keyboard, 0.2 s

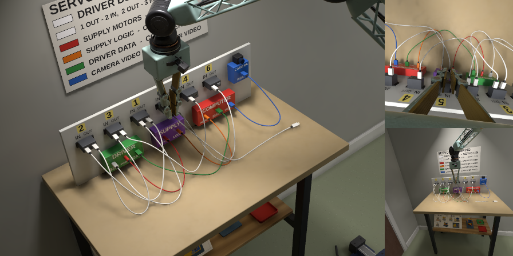R -146 1018 1334, -4 100 5, -81 0 -58, 12. Base. Camera 1198, -5 64 77, 100 8 0

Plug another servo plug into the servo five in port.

> a4 w6 x12
